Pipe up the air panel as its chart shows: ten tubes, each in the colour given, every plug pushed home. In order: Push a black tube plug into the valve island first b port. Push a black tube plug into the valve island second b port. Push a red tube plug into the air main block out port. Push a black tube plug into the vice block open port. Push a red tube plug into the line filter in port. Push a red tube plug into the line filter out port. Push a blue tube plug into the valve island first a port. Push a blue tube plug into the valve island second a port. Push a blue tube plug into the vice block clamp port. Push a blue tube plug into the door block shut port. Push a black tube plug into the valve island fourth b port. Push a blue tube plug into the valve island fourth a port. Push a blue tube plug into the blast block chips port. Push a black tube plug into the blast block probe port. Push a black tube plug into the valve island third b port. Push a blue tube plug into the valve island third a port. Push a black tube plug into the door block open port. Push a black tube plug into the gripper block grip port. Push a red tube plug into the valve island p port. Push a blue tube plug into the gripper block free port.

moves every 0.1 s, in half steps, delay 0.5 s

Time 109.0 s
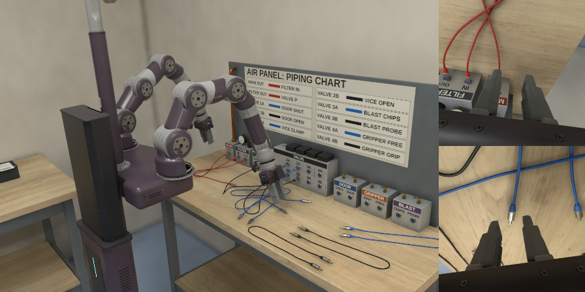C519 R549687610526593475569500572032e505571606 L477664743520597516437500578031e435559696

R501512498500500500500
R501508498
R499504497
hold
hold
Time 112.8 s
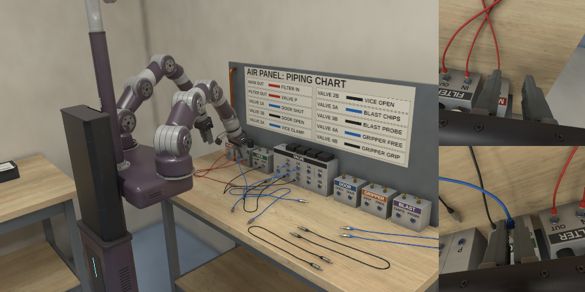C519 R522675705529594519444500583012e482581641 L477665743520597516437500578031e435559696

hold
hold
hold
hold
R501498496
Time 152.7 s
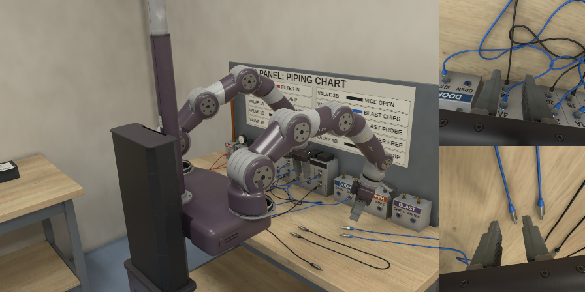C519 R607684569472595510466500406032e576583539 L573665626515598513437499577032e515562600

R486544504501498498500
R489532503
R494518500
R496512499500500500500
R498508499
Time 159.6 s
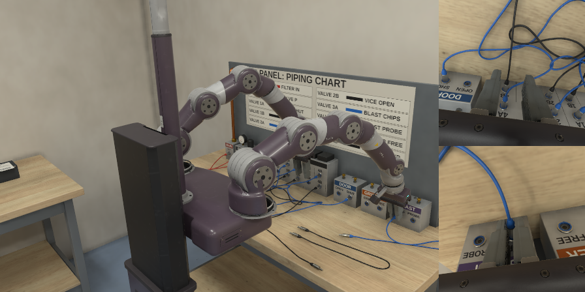C519 R645689571523596519437500578012e581589537 L573665626515598513437499577032e515562600

hold
hold
hold
R496498499500500500520
hold
hold
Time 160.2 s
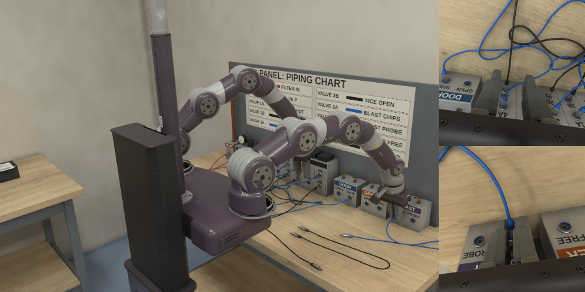C519 R645689571523596519437500578012e581589537 L573664626515598513437499577032e515562600

hold
hold
R487482494500498500500
R471458485499496502500
R452438480500484500500
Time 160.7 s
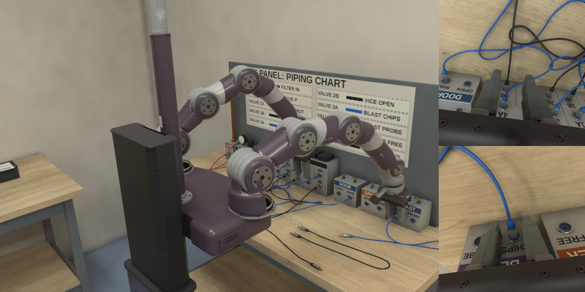C519 R645689571523596519437500578032e581590537 L573664626515598513437499577032e515562600

R431428480498470499500
R413432485498456499500
R397442492499446502500
R387458493499438502500
R378472492499430502500
R377486492499428502500
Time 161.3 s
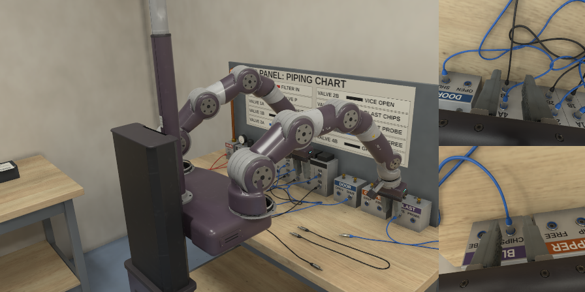C519 R638680568521595521431500572032e579580535 L573665626515598513437499577032e515562600

R377494492499428502500
R377500490499426502500
R375506489499426502500
R376516487499428502500
R374530487499430502500
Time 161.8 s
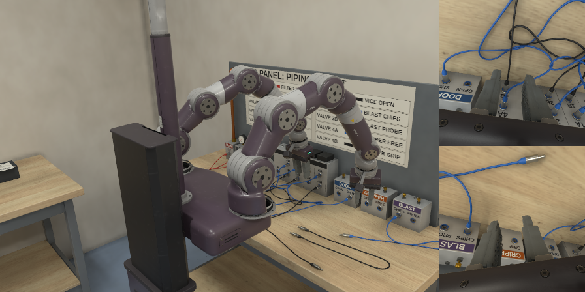C519 R610668566508595529403501526032e566560530 L573664626515598513437499577032e516562600

R384544488499436502500
R401552487499448502500
R428552489499462502500
R456546492500476500500
R480530496500488500500
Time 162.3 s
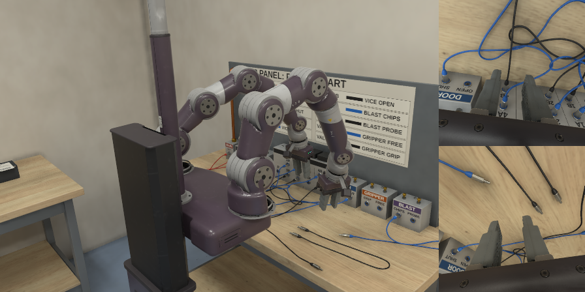C519 R579670564489596527407501462032e554555529 L573664626515598513437499577032e516562600

hold
hold
R496502501500498500500
R490518505500496500500
R485534508500492500500
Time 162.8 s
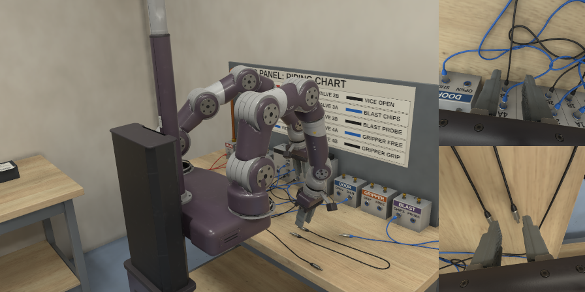C519 R559683562480596521427500431032e550562533 L573665626515598513437499577032e516562600

R484542510503492499500
R486544510503494499500
R491534508
R493522502
R497512501
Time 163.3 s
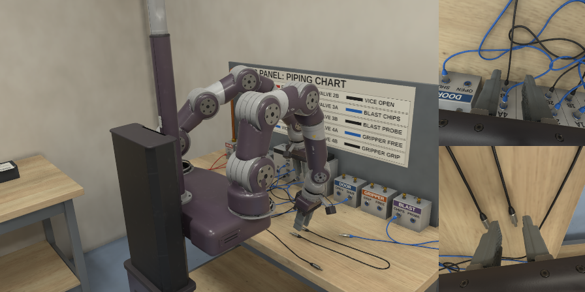C519 R558687562479596520429499429032e550565534 L573664626515598513437499577032e516562600

R498508499
hold
R498502499
hold
hold
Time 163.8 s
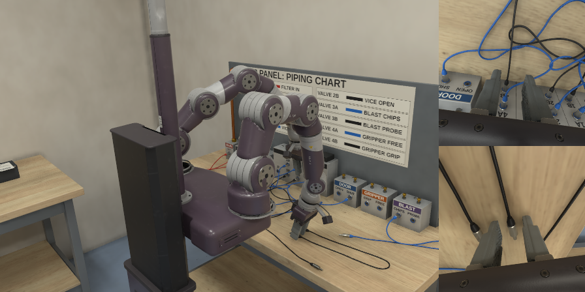C519 R556696564478595520432500427032e551574538 L573664626515598513437499577032e516562600

R499500497500500500468
R499498497
hold
hold
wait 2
R503474499500502500500
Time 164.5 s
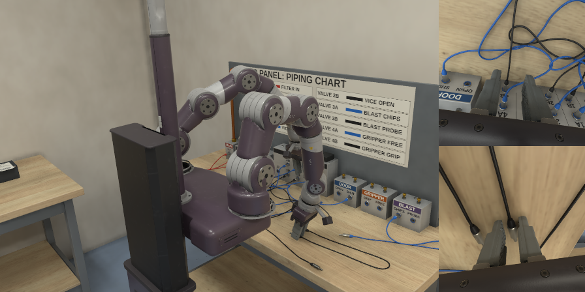C519 R556696564478595520432500427012e551575538 L573665626515598513437499577032e516562600

R509450499500506500500
R526442498500514500500
R547448496500524500500
R576462493499540502500
R600474490497554501500e545484483 Le502504501
R612484490498562499500e547496484
R616490491501568498500e545502483 Le502502501
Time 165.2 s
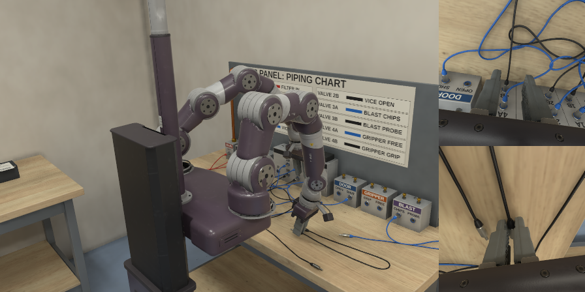C519 R557691564479595521430501428012e550570536 L573665626515598513437499577032e516562600

R612492490501572498500
R611494489499572497500
R611496489499572497500
R611498487501572498500
R614498486501572498500
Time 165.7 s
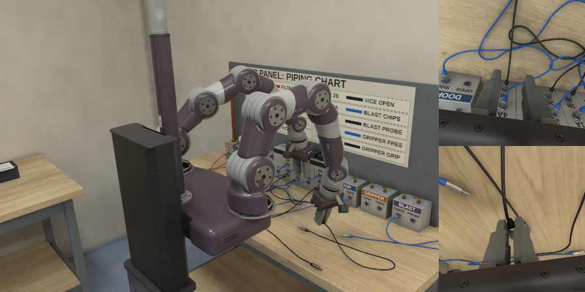C519 R578682562487595527408499460012e559564531 L573665626515598513437499577032e516562600

R618498485501572498500
R622498487501568498500
R622502487501562498500
R607512494499548497500
R587522505499532497500
